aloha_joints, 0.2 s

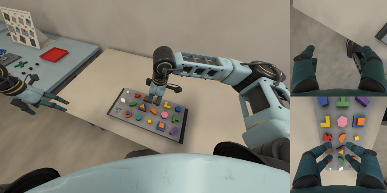R joints 80 40 -78 122 -94 98 109, 373 -94 149, 1 1 -100, -88 47 0, 33, tips 19 -25 131, 19 25 131, -19 24 131, -19 -24 131. L joints 87 91 -83 118 -88 94 -63, 378 399 164, 0 0 -100, 0 -100 0, 112, tips 19 66 131, 19 -66 131, -19 -66 131, -19 66 131. Torso joints 729. Base. Camera 123 -7 560, 55 -7 -83, -13 -99 0
[1.522, 1.593, -1.443, 2.063, -1.532, 1.640, -1.099, 1.00, 0.019, 0.066, 0.131, 0.019, -0.066, 0.131, -0.019, -0.066, 0.131, -0.019, 0.066, 0.131, 1.398, 0.698, -1.370, 2.137, -1.642, 1.706, 1.909, 0.29, 0.019, -0.025, 0.131, 0.019, 0.025, 0.131, -0.019, 0.024, 0.131, -0.019, -0.024, 0.131, 0.729, 0.000, 0.000, 0.000]

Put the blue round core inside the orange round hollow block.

[1.522, 1.593, -1.443, 2.063, -1.533, 1.640, -1.099, 1.00, 0.019, 0.066, 0.131, 0.019, -0.066, 0.131, -0.019, -0.066, 0.131, -0.019, 0.066, 0.131, 1.373, 0.930, -1.345, 2.214, -1.628, 1.695, 1.757, 0.29, 0.019, -0.024, 0.131, 0.019, 0.024, 0.131, -0.019, 0.024, 0.131, -0.019, -0.024, 0.131, 0.729, 0.000, 0.000, 0.000]
